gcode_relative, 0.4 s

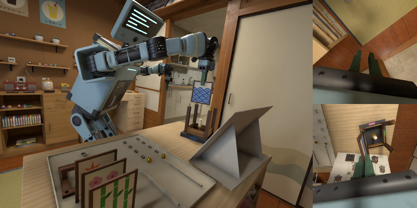R 634 -129 341, 0 0 -100, 44 90 0, 4. L 380 434 239, 0 0 -100, -1 100 0, 20. Base. Camera 511 -973 360, -15 97 -19, 98 17 9

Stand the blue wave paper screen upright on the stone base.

T1 G91 G1 X0.9 Y0.9 Z-7.7 A0.0 B0.0 C-0.5 S0.2
